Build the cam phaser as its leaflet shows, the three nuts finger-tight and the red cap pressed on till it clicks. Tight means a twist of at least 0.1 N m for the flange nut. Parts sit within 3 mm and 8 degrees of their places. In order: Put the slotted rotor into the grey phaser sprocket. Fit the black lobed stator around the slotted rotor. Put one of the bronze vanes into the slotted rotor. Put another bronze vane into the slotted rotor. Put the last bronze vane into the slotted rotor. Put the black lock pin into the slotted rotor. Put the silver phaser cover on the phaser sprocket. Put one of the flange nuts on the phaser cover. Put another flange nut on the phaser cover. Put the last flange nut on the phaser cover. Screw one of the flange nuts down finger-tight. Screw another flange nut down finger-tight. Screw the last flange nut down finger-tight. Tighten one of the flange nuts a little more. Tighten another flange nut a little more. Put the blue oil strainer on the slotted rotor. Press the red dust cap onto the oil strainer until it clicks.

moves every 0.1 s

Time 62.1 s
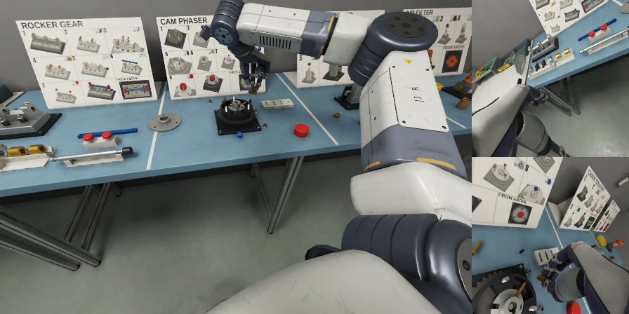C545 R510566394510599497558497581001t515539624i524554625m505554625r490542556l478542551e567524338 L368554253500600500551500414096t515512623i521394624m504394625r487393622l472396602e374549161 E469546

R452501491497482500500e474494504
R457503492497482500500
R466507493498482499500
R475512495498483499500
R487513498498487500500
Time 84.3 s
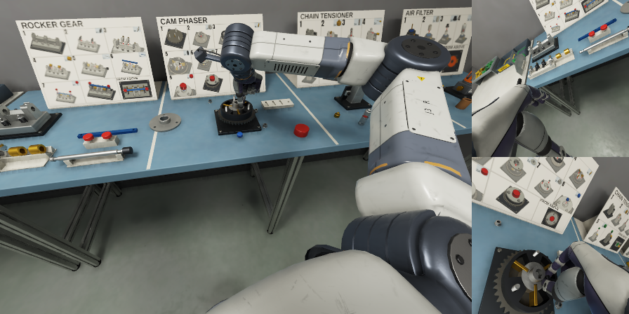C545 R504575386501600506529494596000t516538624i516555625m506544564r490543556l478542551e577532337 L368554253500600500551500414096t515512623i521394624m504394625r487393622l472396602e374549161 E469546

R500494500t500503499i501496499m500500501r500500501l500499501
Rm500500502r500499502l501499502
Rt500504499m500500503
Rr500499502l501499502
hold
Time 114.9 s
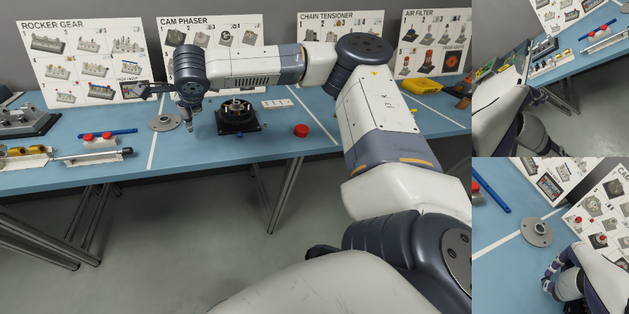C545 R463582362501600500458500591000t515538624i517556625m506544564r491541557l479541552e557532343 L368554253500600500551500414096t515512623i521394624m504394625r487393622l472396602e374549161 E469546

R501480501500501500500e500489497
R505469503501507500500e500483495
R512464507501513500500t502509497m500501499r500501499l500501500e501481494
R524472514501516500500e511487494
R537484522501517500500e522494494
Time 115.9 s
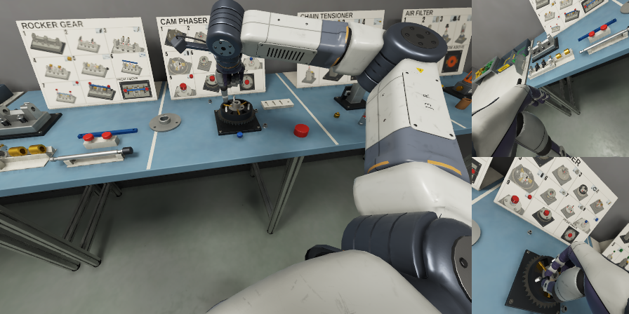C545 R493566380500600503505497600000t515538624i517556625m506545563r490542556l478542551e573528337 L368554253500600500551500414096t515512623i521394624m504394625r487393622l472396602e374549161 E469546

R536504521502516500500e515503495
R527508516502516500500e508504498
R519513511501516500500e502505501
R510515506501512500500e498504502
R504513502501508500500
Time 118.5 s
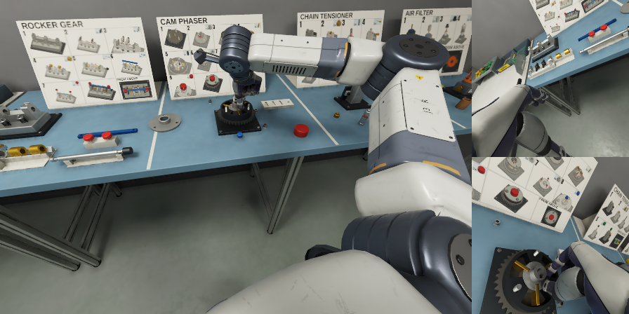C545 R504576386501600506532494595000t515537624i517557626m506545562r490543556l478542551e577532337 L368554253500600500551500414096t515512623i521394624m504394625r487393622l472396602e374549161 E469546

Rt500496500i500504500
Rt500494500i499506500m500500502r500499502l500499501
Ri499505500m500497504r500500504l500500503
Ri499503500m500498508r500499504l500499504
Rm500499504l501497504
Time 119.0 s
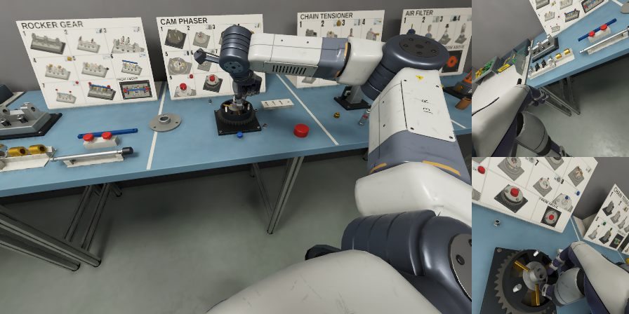C545 R504576386501600506532494595007t515531624i516563625m506543568r490542560l478541554e577532337 L368554253500600500551500414096t515512623i521394624m504394625r487393622l472396602e374549161 E469546

R500496500m500500503r500497504l501498505
R500487500m500500502r500498505
R500479500
R500475500m500500502l500500502
R500480500m500500502r500500501
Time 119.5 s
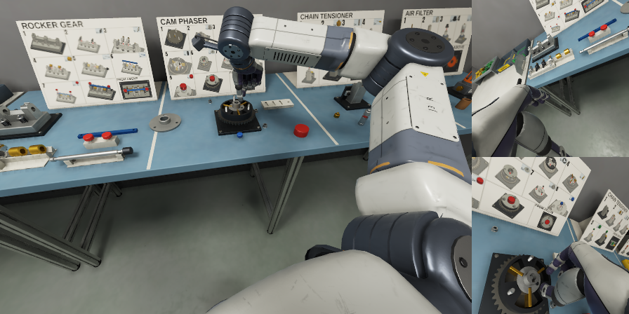C545 R504568386501600506532494595008t515531624i516563626m506543571r490540565l479539559e576530337 L368554253500600500551500414096t515512623i521394624m504394625r487393622l472396602e374549161 E469546

R500490500m500500502
Rm500500502
Rm500500502
Rm500501502
Rt500498500i499502500
Rt500490502i500513502m499500511
Rt499475502i502526502m498514535
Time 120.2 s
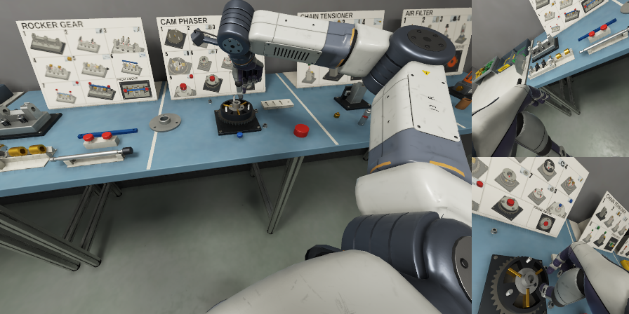C545 R504566386501600506532494595012t515528625i515567626m506543576r490540566l479539560e576529336 L368554253500600500551500414096t515512623i521394624m504394625r487393622l472396602e374549161 E469546

Rt500466500i506534500m497543548
Rt500467497i506528497m499558538
Ri506518496m502544516
Rm503525502
Rm502511499
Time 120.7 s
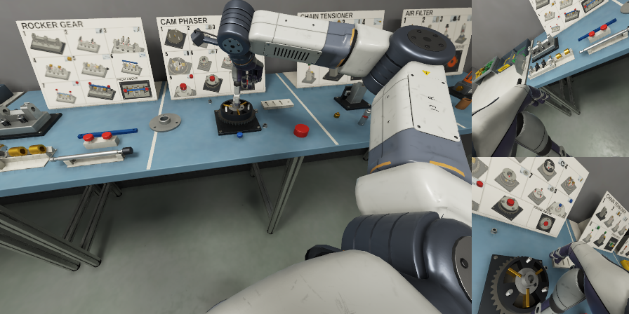C545 R504566386501600506532494595096t515489623i523601626m506600625r490540566l479539560e576529336 L368554253500600500551500414096t515512623i521394624m504394625r487393622l472396602e374549161 E469546

Rm500507500
Rt500502501i501501500m500499500
R492500500499499500500t500516501i501490500m500487500
R481500500499496499500m500488500e485494504
R467500500499494499500t501512500i500491499m500488500e475492506
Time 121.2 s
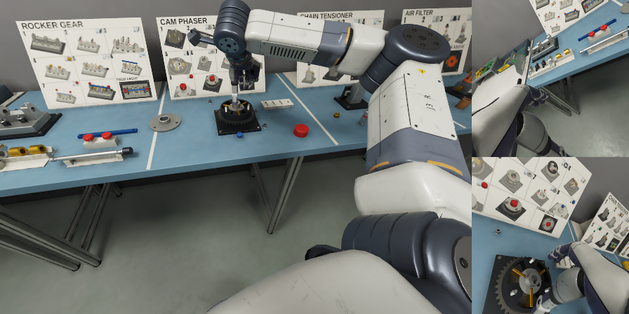C545 R501566386501600505529495595081t514498624i524593626m506595625r490540566l479539560e573528337 L368554253500600500551500414096t515512623i521394624m504394625r487393622l472396602e374549161 E469546

R457500499500494500500i500491499m500488500e466492508
R451501499499494500500t500506499i500489500m500488500e460493508
R449501499499494500500t499501498i500494500m500495500
R448501499499494500500t500508499i500495500m500496500
R448500499499494500500t500503500l500500499
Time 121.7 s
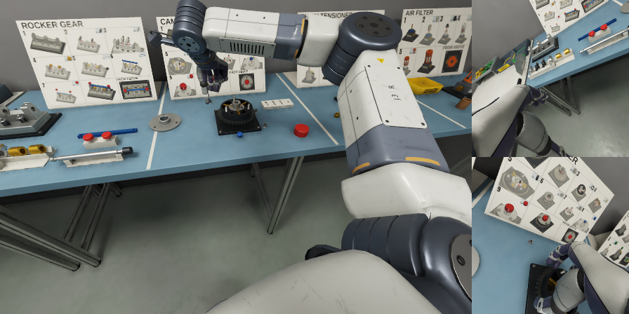C545 R476566386501600503519497598060t515508624i524583625m506583625r490540566l479539560e552525341 L368554253500600500551500414096t515512623i521394624m504394625r487393622l472396602e374549161 E469546

R448500499499494501500t500504500m500497500l501500500
R449500499500494501500t500502500i500498500e455498498
R449500499500494500500t500507500i500496500m500497500r500500499l500500499e455499495
R448500499500494500500t500502500i500499500m500499500r499500500l499500500e453501493
R452505499499494501500i500501500m500501500r500500501l500500501e456506493
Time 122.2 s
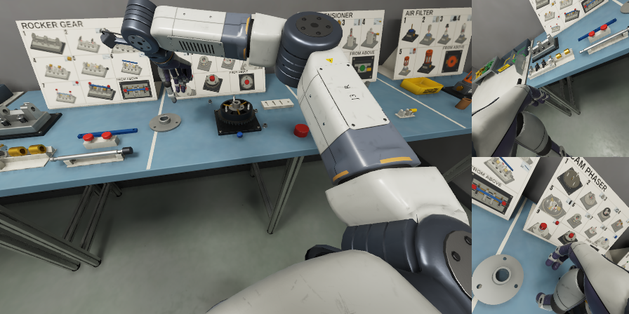C545 R449566385501600502508498600049t515515624i524578625m506579625r490540565l478539559e528525340 L368554253500600500551500414096t515512623i521394624m504394625r487393622l472396602e374549161 E469546

R457511499499494501500m500501500r500500501l500500501e463508492
R470519500500494500500m500501500l501500500
R483524500500494500500
R493524500499495501500
R498519500499496501500
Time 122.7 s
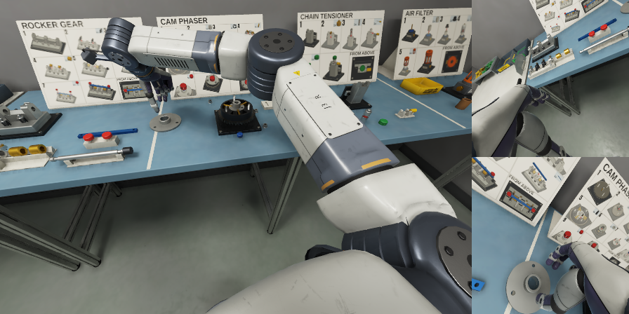C545 R435576385501600500498500600052t515513624i524580625m506580625r490540566l479539560e516531338 L368554253500600500551500414096t515512623i521394624m504394625r487393622l472396602e374549161 E469546

R500512500
hold
hold
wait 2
R500501500
R500509501
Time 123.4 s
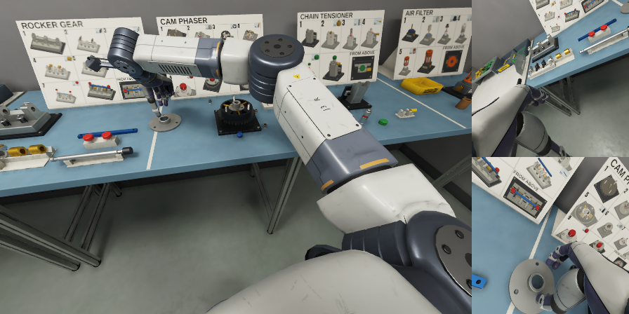C545 R435579385500600499496501600052t515513624i524580625m506580625r490540566l479539560e517532339 L368554253500600500551500414096t515512623i521394624m504394625r487393622l472396602e374549161 E469546

R500518501
R500522501
R500520501
R500516500
R500511500
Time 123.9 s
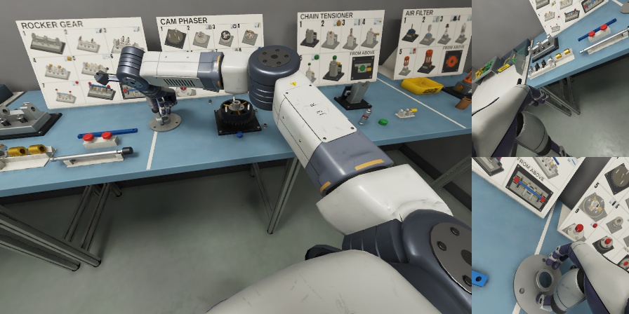C545 R435588385500600499496501600052t515513624i524580625m506580625r490540566l479539560e517537340 L368554253500600500551500414096t515512623i521394624m504394625r487393622l472396602e374549161 E469546

R500507500
hold
hold
Rt500505500i500495500m500495500
hold
Rt500505500i500495500
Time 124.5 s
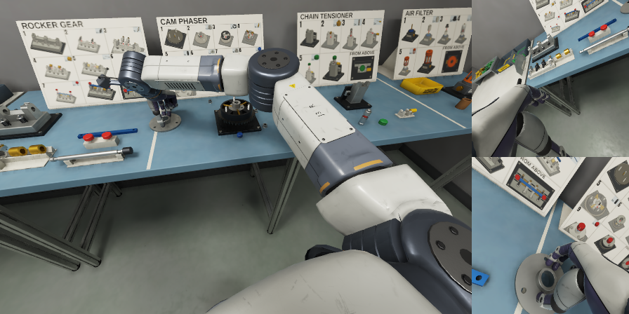C545 R435590385500600500496500600046t515516625i524578625m506577625r490540566l479539560e517538340 L368554253500600500551500414096t515512623i521394624m504394625r487393622l472396602e374549161 E469546

Rt500504500i500495500m500495500
Rt500504500i500495500m500495500
Rt500504500i500495500m500495500
Rt500501500i500495500m500495500
Rt500499500i500495500m500495500
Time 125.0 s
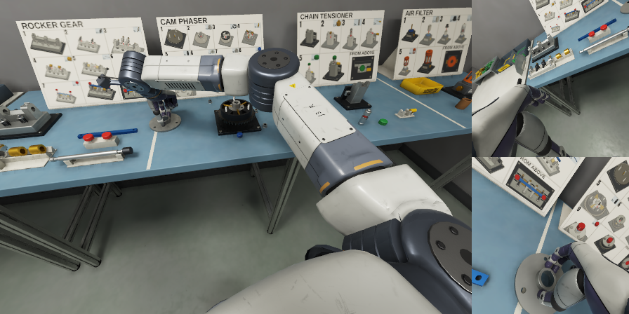C545 R435590385500600500496500600037t515520625i524573626m506570625r490540566l479539560e517538340 L368554253500600500551500414096t515512623i521394624m504394625r487393622l472396602e374549161 E469546

Ri500494500m500501500
Ri500494500m500501500
Rt500508499i500497499m500496499
Rt502523495i499490497m500488497r500501498l500500498
Rt503537488i498484494m499482493r500500497
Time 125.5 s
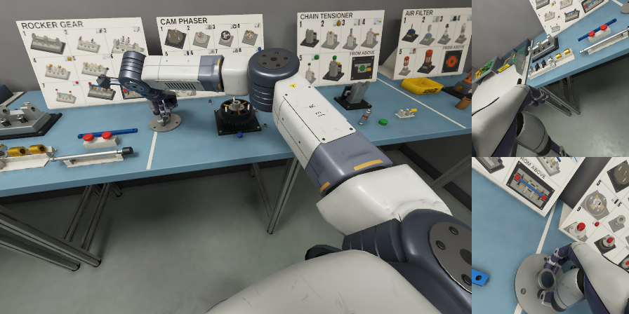C545 R435590385500600500496500600033t515520624i524568625m506568625r490540565l479539559e517538340 L368554253500600500551500414096t515512623i521394624m504394625r487393622l472396602e374549161 E469546

Rt504540485i497481494m499482492r500500497l501500497
R500496500t504540485i497480494m499481492r500500497e500495499
R500486500t503536487i497482494m500482493r500500497l501501497e500490498
R500472500r500500497e499485497
R500459500500502500500t503539485i497480493m500480492r500500497l500500498e497481494
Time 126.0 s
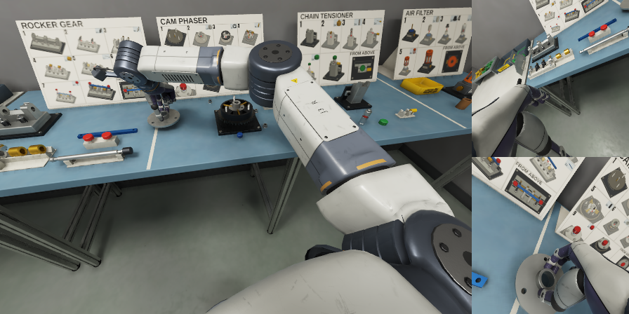C545 R435583385501600499496501600031t515522624i524568625m506568625r490540561l479540555e517535339 L368554253500600500551500414096t515512623i521394624m504394625r487393622l472396602e374549161 E469546

R504451500500503500500r500500497l500500498e499476493
R511449500501503500500l500500498
R525458502501504500500t504539485r500501498l500501498
R541476502500504500500
R552491503499503500500
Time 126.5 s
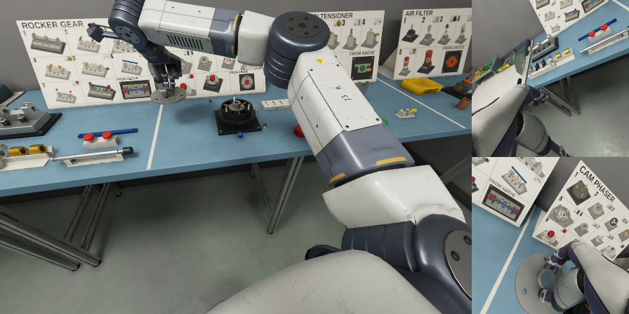C545 R445564386501600500502500600031t515522624i524568625m507568625r491541558l479540552e525525339 L368554253500600500551500414096t515512623i521394624m504394625r487393622l472396602e374549161 E469546

R555497503499503500500r499501499l500501499
R555499502500503500500e553497504
R555499502500503500500
R555499502500503500500r500501499
R555500503499503500500
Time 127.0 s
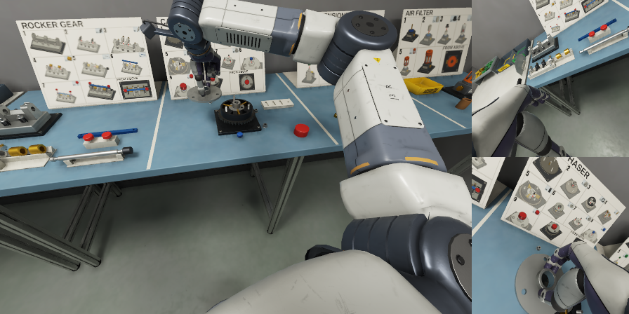C545 R477563387500600500508500600031t515522624i524568625m507568625r490542556l478541551e553525341 L368554253500600500551500414096t515512623i521394624m504394625r487393622l472396602e374549161 E469546

R552501502499504500500
R548501502500504499500e541504492
R541503502500503499500e534504492
R532508501500503500500e527506493
R521512501499503500500
